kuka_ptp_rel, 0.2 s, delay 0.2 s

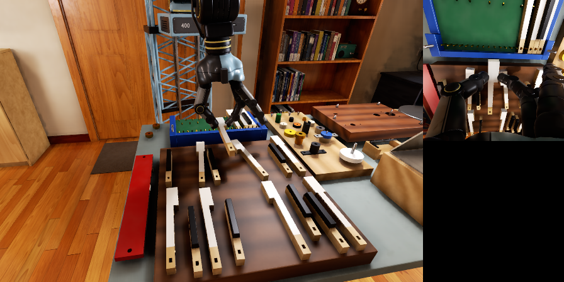R joints 22 44 10 113 -6 23 -85, 643 -125 75, 2 8 -100, 26 96 8, 17, tips 0 -22 175, 30 108 170, 0 18 177, -30 107 171. Torso joints 580. Camera 1136 -387 337, -78 37 -51, 42 91 1

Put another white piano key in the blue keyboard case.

PTP_REL {A1 -1.45, A2 -1.94, A3 -0.14, A4 5.94, A5 0.02, A6 -4.16, A7 1.65}
GRIP(2.2)
